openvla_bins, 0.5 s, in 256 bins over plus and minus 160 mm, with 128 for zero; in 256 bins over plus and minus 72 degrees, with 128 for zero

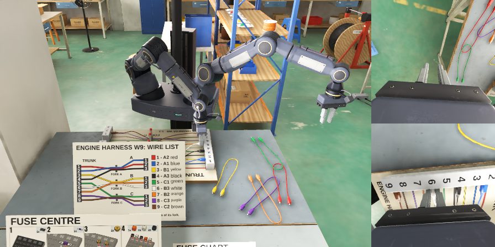R 79 94 1423, 5 85 52, 1 52 -85, 11. L 624 -16 1255, 0 85 52, -99 7 -11, 23. Base. Camera 878, 0 -85 -52

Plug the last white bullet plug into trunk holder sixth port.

125 104 115 128 129 128 62 69 154 112 128 135 133 54 128 128 128
